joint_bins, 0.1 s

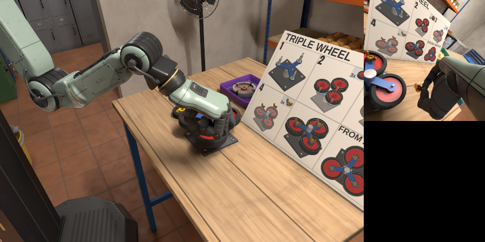R joints 34 16 103 7 -78 -9, 600 -297 951, 6 -3 -100, 91 -40 7, 0, tips 22 44 128, 25 63 130, 8 52 77, -14 50 68. Torso joints 705. Camera 476 -818 1377, 8 82 -57, 98 -16 -9

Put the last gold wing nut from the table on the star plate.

124 126 129 129 129 127 1 128 129 128 128 128 128 128 128 128 128 128 128 128
